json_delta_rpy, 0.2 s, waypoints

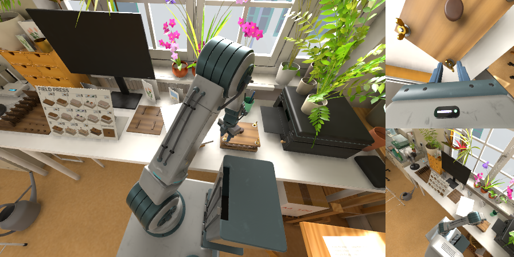R -162 -405 97, 0 0 -100, -72 69 0, 34. Base. Head -80 53. Camera -64 77 773, 10 -60 -79, -99 -17 0

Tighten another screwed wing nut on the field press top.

{"arm": {"position": {"x": -0.1, "y": -0.1, "z": -8.1}, "rotation": {"roll": 0.0, "pitch": 0.0, "yaw": 0.5}}}
